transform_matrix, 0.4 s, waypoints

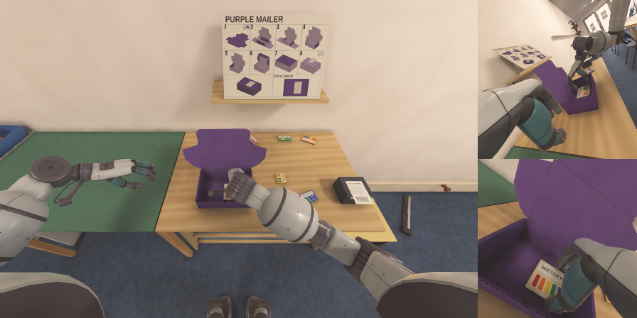R 496 16 858, 1 -1 -100, 100 2 1, 68, tips 21 14 154, 30 101 155, 6 105 154. L 464 376 976, 18 -34 -93, -44 82 -38, 35, tips 22 -30 153, 30 -86 154, 6 -86 154. Base. Head 0 50. Camera 107 0 1542, 64 0 -77, 0 -100 0
right matrix: -0.023 1.000 0.011 0.496 1.000 0.023 -0.006 0.016 -0.006 0.011 -1.000 0.858; gripper: 0.068; thumb: 0.021 0.014 0.154; index: 0.030 0.101 0.155; middle: 0.006 0.105 0.154
left matrix: -0.883 -0.436 0.175 0.464 -0.470 0.816 -0.335 0.376 0.003 -0.378 -0.926 0.976; gripper: 0.035; thumb: 0.022 -0.030 0.153; index: 0.030 -0.086 0.154; middle: 0.006 -0.086 0.154
base: 0.000 0.000 0.000
head: -0.001 0.874

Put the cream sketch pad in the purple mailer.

right matrix: -0.025 1.000 0.016 0.495 1.000 0.025 0.002 0.015 0.002 0.017 -1.000 0.825; gripper: 0.079; thumb: 0.021 0.005 0.153; index: 0.030 0.111 0.155; middle: 0.006 0.112 0.154
left matrix: -0.883 -0.436 0.176 0.465 -0.470 0.816 -0.336 0.375 0.003 -0.379 -0.925 0.976; thumb: 0.021 -0.031 0.153
